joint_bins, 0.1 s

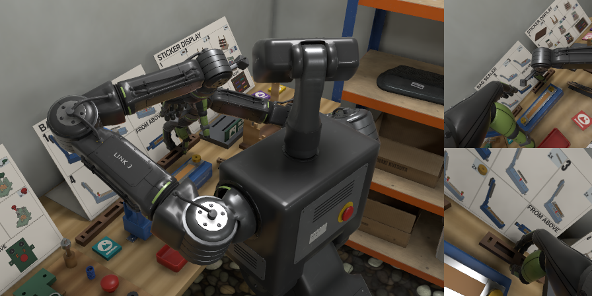R joints 59 26 -55 93 44 -86 37, 548 -96 74, -14 -3 -99, 96 25 -14, 24, tips 15 29 124, 23 68 125, 6 68 125, -10 42 56, -22 42 51. L joints 110 17 -74 120 81 -108 100, 361 -3 304, 0 0 -100, -100 0 0, 96, tips 15 12 123, 21 -106 124, 4 -106 125, -13 -107 122, -28 -104 102. Torso joints 381. Base. Camera -399 578 946, 59 -53 -60, -67 -74 0

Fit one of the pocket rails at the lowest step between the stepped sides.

129 137 133 141 134 120 129 24 128 128 128 128 128 128 128 128 128 128 128 128 128 128 128 128 128 128 128 128 128 128 255 128 128 128 128 128 128 128 128 128 128 128 128 128 128 128 128 128 128 128
